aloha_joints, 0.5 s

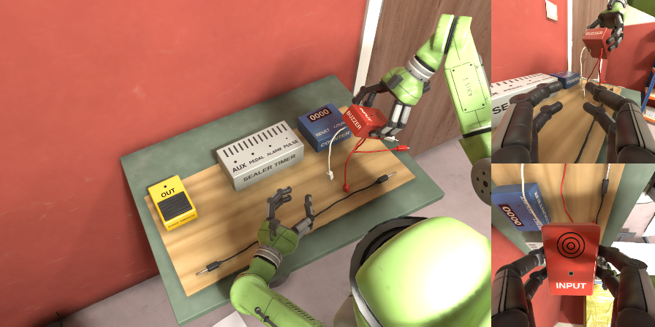R joints 13 -11 73 61 150 160 -60, 510 -151 202, 12 57 -82, -99 9 -9, 64, tips 19 -42 146, 18 38 146, -18 37 147, -18 -43 147. L joints 21 -40 52 67 120 -92 16, 461 84 104, 57 -82 0, -82 -57 0, 34, tips 18 25 147, 18 -25 147, -18 -25 147, -18 25 147. Torso joints 739. Base. Camera 25 379 956, 56 -23 -80, -47 -88 -8
[0.375, -0.705, 0.913, 1.168, 2.091, -1.604, 0.275, 0.27, 0.018, 0.025, 0.147, 0.018, -0.025, 0.147, -0.018, -0.025, 0.147, -0.018, 0.025, 0.147, 0.235, -0.196, 1.274, 1.066, 2.621, 2.788, -1.041, 0.50, 0.019, -0.042, 0.146, 0.018, 0.038, 0.146, -0.018, 0.037, 0.147, -0.018, -0.043, 0.147, 0.739, 0.000, 0.000, 0.000]

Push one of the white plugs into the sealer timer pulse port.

[0.364, -0.696, 0.909, 1.161, 2.099, -1.604, 0.275, 0.27, 0.018, 0.025, 0.147, 0.018, -0.025, 0.147, -0.018, -0.025, 0.147, -0.018, 0.025, 0.147, 0.237, -0.200, 1.278, 1.077, 2.629, 2.795, -1.038, 0.39, 0.018, -0.019, 0.143, 0.018, 0.007, 0.138, -0.018, 0.007, 0.139, -0.018, -0.012, 0.141, 0.740, 0.000, 0.000, 0.000]
